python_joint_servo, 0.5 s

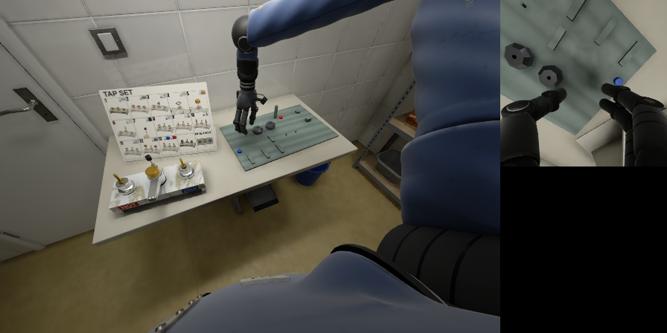R joints 120 33 -127 103 -65 21 23, 773 -199 97, -2 2 -100, -70 72 3, 59, tips 0 -42 177, 15 40 178, -15 40 178. Torso joints 579. Base. Camera 130 -26 591, 62 -18 -77, -28 -96 0
arm.servo_j([2.088, 0.568, -2.208, 1.806, -1.127, 0.364, 0.409])
arm.gripper.move(0.059)
arm.move_thumb(0.000, -0.042, 0.177)
arm.move_index(0.015, 0.040, 0.178)
arm.move_middle(-0.015, 0.040, 0.178)
torso.move(0.579)
base.move(0.000, 0.000, 0.000)

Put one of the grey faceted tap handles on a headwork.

arm.servo_j([2.036, 0.618, -2.213, 1.692, -1.164, 0.341, 0.120])
